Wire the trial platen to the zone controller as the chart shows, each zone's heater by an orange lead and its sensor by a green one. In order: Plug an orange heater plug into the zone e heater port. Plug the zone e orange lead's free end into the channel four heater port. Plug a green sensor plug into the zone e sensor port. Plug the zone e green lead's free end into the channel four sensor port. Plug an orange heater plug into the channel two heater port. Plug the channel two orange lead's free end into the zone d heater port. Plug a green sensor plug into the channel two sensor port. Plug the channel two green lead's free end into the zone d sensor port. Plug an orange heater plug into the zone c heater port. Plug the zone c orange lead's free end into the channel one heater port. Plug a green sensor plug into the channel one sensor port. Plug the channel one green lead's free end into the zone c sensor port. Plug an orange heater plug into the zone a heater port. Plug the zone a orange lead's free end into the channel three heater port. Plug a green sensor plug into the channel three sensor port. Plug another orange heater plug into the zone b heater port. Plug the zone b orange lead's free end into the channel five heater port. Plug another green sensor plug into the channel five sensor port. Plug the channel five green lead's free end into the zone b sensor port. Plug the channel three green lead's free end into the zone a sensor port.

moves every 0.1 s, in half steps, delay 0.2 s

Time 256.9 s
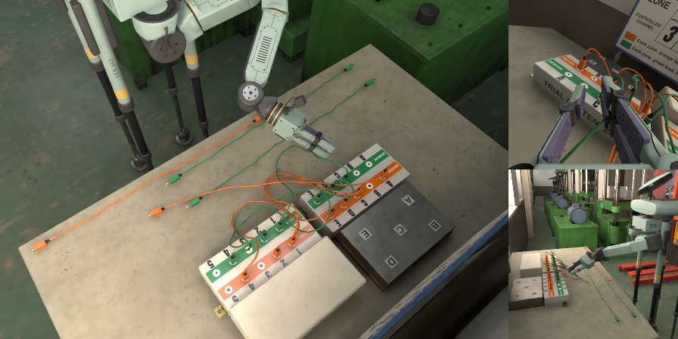C559 R547721402584527453465460415021e514672515

R412508470504480534500
R411508468506482534500e517496404
R414508469509484535500e506484402
R414506469512484535500e503488404
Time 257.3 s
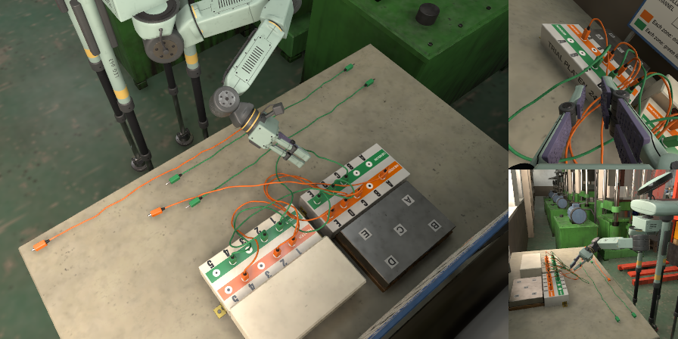C559 R529723397581548466488457411021e520673498

R412506470512484535500e502502407
R413504472512486535500e493488415
R413502472512486535500e485474421
R416502472512486535500e487488427
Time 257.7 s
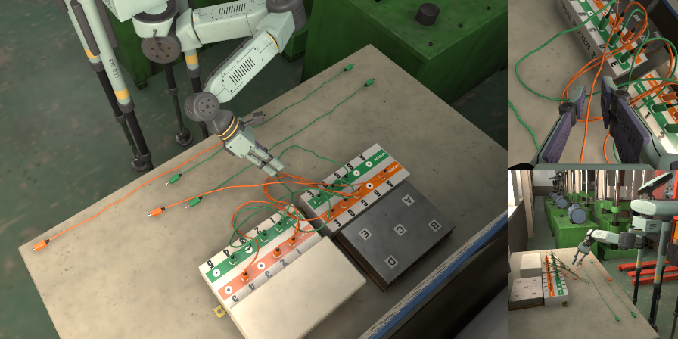C559 R510724391569569479508464407021e521672479

R414502469510486537500e490508427
R415502471507488536500e485496438
R411500471506488537500e480482446
R409498472505488535500e483496449
